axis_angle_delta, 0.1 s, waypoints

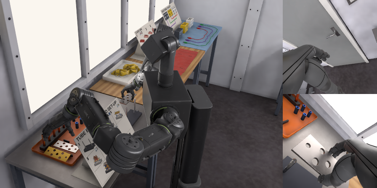R 160 -512 1018, -1 -1 -100, 85 -53 0, 49, tips 13 12 105, 20 73 106, 5 73 105, -8 36 47, -18 35 42. L 493 165 1297, 0 0 -100, -100 0 0, 81, tips 13 10 103, 18 -89 104, 3 -90 105, -11 -90 102, -24 -88 86. Base. Camera 319 1102 2071, -13 -84 -53, -99 12 4

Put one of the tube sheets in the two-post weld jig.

right position: -1.3 0.7 -1.0; rotation: 0.85 -0.53 -0.01 1.1; gripper: 3.4; thumb: 0.1 2.1 -0.4; index: 0.0 -0.8 0.0; middle: 0.0 -1.2 -0.2; ring: 0.0 0.0 0.0; little: 0.0 0.0 0.0
left position: 0.0 0.1 0.0; rotation: -0.82 -0.47 0.33 0.1
base: 0.0 0.0 0.0
